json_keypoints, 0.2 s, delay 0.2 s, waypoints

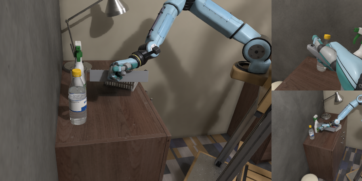R 639 514 146, -22 66 -72, 59 68 44, 0, tips 64 96 78, 22 45 80, 5 41 75, -11 38 69, -29 45 52. Camera 223 1135 532, 42 -78 -47, -86 -51 9
{"arm": {"points": [664.8, 434.8, 233.1, 633.0, 506.7, 142.0, 644.8, 520.3, 150.8], "thumb": [64.5, 96.2, 77.8], "index": [21.5, 45.1, 80.5], "middle": [4.9, 41.2, 74.8], "ring": [-11.4, 37.9, 68.9], "little": [-29.2, 45.1, 52.1]}}

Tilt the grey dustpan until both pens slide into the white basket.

{"arm": {"points": [669.2, 429.7, 245.7, 635.5, 503.7, 156.8, 647.4, 517.0, 165.7], "thumb": [64.6, 95.8, 79.9], "index": [21.8, 45.2, 77.9], "middle": [5.0, 41.0, 71.6], "ring": [-11.4, 38.6, 66.2], "little": [-29.3, 45.3, 51.7]}}
